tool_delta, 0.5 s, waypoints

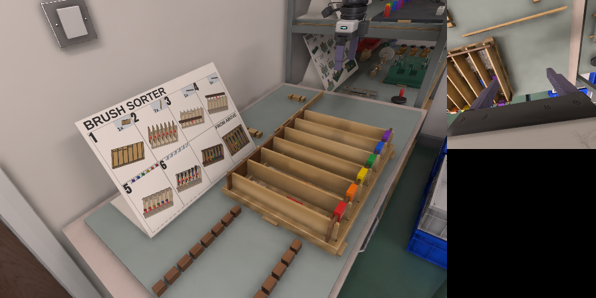R 352 280 814, 0 100 0, 65 0 76, 100. Base. Camera 1308, -6 58 81, 99 10 0

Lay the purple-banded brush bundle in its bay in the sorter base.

done
